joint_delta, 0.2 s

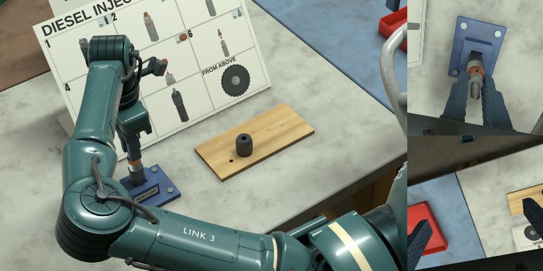R joints 144 31 -91 88 -42 115 -112, 327 -131 367, 0 0 -100, 0 100 0, 110. L joints 128 54 -122 90 -68 91 -56, 481 333 129, 0 0 -100, -100 -7 0, 17. Torso joints 258. Base. Camera -317 545 978, 64 -28 -71, -47 -88 -7

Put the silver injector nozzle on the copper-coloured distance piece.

R500499500499500501500500 L509497484501506491498496 B500500500
